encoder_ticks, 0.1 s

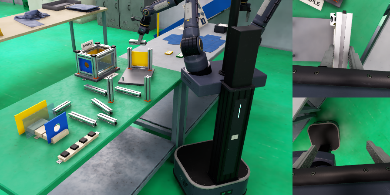R joints -14 -6 -12 106 -22 82 5, 333 -296 351, 0 0 -100, 0 -100 0, 110. L joints -37 48 -83 97 32 49 12, 478 403 222, 15 24 -96, 86 -50 1, 30. Torso joints 595. Base. Camera -1457 961 888, 83 -26 -49, -30 -95 0
1884,1976,1908,3250,1802,2981,2111,110,1626,2593,1103,3149,2411,2601,2190,30,595,0,0,2048

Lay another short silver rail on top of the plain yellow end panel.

1884,1977,1908,3249,1803,2981,2110,110,1594,2594,1087,3197,2409,2587,2212,20,595,0,0,2048
